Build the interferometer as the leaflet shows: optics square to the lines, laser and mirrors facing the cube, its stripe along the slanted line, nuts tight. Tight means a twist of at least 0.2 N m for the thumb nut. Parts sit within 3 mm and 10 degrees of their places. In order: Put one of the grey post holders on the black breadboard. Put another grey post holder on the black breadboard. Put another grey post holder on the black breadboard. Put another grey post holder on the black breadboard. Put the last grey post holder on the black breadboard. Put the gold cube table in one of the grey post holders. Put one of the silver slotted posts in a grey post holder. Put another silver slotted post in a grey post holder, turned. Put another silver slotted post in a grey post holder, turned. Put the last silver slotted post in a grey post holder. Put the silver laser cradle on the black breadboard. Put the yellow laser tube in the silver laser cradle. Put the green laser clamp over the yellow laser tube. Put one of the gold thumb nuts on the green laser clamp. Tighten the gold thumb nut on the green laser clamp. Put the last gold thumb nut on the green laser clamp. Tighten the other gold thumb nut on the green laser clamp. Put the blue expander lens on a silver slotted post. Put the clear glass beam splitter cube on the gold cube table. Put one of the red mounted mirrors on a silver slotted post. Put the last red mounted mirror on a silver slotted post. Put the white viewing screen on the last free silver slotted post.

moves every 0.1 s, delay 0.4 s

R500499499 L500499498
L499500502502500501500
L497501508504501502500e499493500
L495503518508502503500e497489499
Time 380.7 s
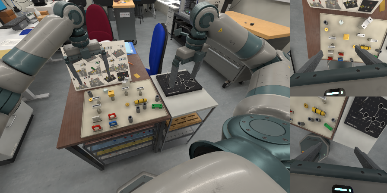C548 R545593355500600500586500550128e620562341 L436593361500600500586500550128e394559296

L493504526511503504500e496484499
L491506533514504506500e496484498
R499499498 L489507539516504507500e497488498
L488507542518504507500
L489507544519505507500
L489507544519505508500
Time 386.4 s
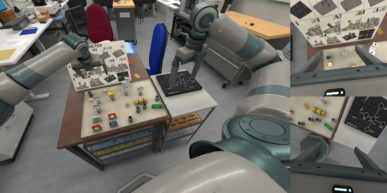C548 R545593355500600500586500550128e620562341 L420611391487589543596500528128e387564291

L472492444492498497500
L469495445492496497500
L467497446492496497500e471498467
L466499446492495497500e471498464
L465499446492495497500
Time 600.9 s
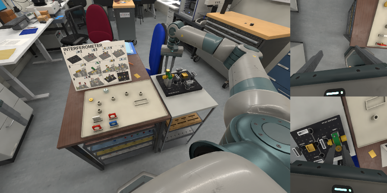C548 R540620415499600501403499526025e601562355 L364604296500600500587500550128e339557217

R499499498500549500500
R500499498500549500500
R500499498500548500500
R500499498499547501500
R500499498499536500500
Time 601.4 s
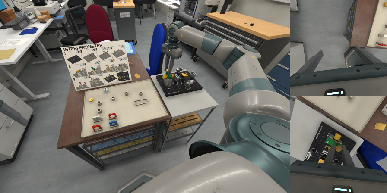C548 R540620415499600501445499583025e600563355 L364604296500600500587500550128e339557217

hold
hold
hold
R500499498500500500500
hold
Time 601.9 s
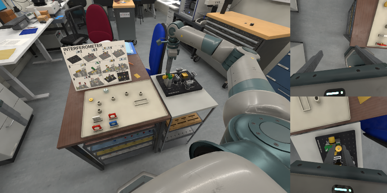C548 R540620415499600501511499599025e600564355 L364604296500600500587500550128e339557217

hold
R500499499500500500514
hold
hold
hold
R500498499
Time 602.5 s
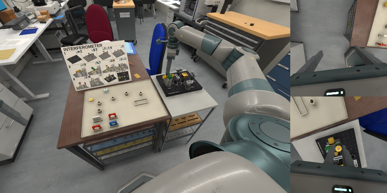C548 R540620415500600501517499598027e600564355 L364604296500600500587500550128e339557217

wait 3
R500499499500499500500
R501499499500483500500
R501499499500463500500
R501499499501446500500
R501499499501440500500
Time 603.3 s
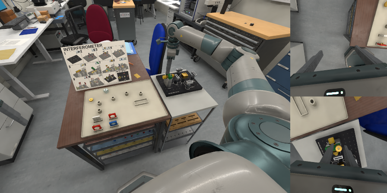C548 R540620415500600501517499598039e600564356 L364604296500600500587500550128e339557217

R500499499501438500500
R500499500500437500500
R500499500500437500500
R500499499501437500500
R501499498501437500500
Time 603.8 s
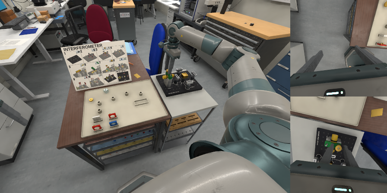C548 R540620415499600501457499590039e600564355 L364604296500600500587500550128e339557217

R501499498501437500500
R501498499501438500500
R500499499501438500500
R500499499500438499500
R499499498500437499500
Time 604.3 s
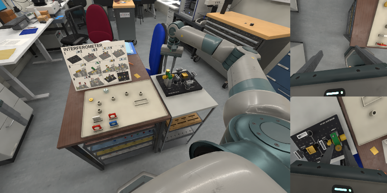C548 R540620416499600501402499519039e600564355 L364604296500600500587500550128e339557217

R499498499500437500500
R500498498500437500500
R501499499501441500500
R501499499501458500500
R500499499500478500500
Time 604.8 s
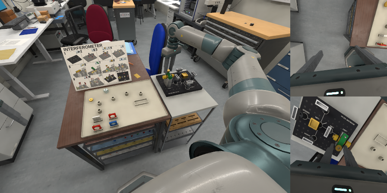C548 R540620416499600500426499432039e600563355 L364604296500600500587500550128e339557217

hold
hold
hold
hold
R501499499500500500496
